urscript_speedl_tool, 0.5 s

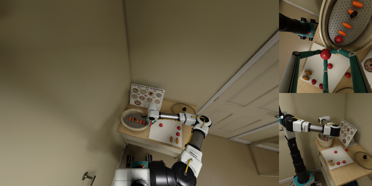R 102 1028 381, -1 99 -10, 35 10 93, 35, tips 0 -23 199, 21 12 199, -21 12 199. Base. Camera 1195, 0 79 61, 100 0 0

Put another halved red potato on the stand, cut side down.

speedl(in_tool([0.148, -0.034, 0.103, 0.04, 0.00, 0.33]), a=5)
rq_move(226)
set_thumb([0.000, 0.000, 0.000])
set_index([-0.006, 0.001, -0.001])
set_middle([0.000, 0.000, 0.000])
set_base([0.000, 0.000, 0.000])
